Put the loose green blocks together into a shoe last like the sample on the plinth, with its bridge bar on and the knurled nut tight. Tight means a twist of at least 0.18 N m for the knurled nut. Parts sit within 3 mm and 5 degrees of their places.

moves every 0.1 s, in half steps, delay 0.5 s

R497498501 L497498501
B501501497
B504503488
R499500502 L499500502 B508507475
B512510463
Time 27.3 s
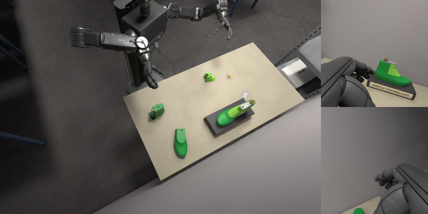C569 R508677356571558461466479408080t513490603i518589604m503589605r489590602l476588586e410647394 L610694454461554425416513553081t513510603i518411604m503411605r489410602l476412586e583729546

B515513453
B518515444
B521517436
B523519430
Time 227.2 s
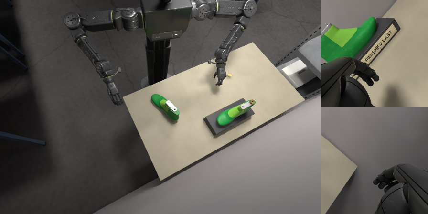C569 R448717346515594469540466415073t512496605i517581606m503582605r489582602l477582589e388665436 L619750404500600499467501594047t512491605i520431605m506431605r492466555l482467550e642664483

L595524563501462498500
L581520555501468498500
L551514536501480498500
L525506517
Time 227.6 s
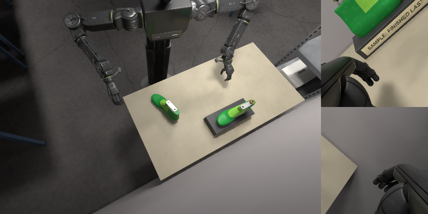C569 R448717346515594469540466415073t512496605i517581606m503582605r489582602l477582589e388665436 L636755415500600500447500585047t512491605i520431605m506431605r492466555l482467550e642657485

hold
hold
hold
hold
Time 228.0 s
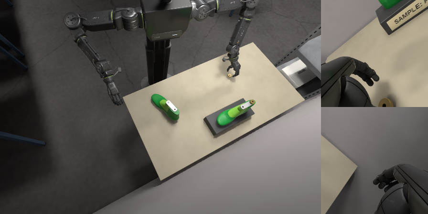C569 R448717346515594469540466415073t512496605i517581606m503582605r489582602l477582589e388665436 L653759426500600500430500571047t512491605i520431605m506431605r492466555l482467550e641654487

hold
L497500501
L496500500
hold
hold
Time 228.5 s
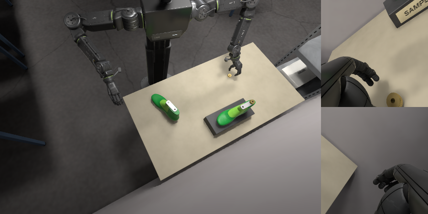C569 R448717346515594469540466415073t512496605i517581606m503582605r489582602l477582589e388665436 L656760428500600500427500568047t512491605i520431605m506431605r492466555l482467550e641655487

hold
L498524503
L495548504
L494562506
L492556505
L495536504
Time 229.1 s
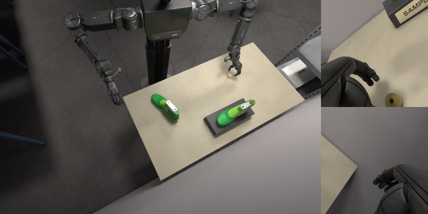C569 R448717346515594469540466415073t512496605i517581606m503582605r489582602l477582589e388665436 L656760428500600500427500568047t512491605i520431605m506431605r492466555l482467550e641655487

L496518502
hold
L499500502t500497500i499503500m500503500
Lt500491500i499508500m500508500
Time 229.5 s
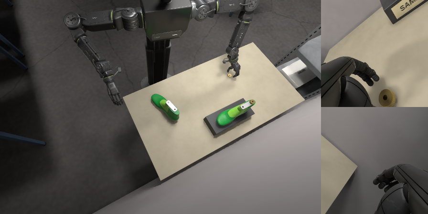C569 R448717346515594469540466415073t512496605i517581606m503582605r489582602l477582589e388665436 L655768428500600500427500568047t512491605i520431605m506431605r492466555l482467550e642662485

Lt500488500i500512500m500512500
Lt500489500i500512500m500512500
Lt500492500i500506500
Lt501496499i500502499m500501499r500500499
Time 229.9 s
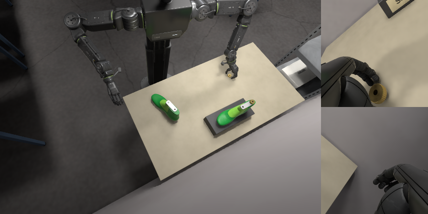C569 R448717346515594469540466415073t512496605i517581606m503582605r489582602l477582589e388665436 L655771428500600500427500568047t512491605i520431605m506431605r492466555l482467550e642665485

Lt501493498i499502499m499502499r500500497l501500498
hold
Lt500491498i499506499m500505499
Lm500506498r500500498l501500498
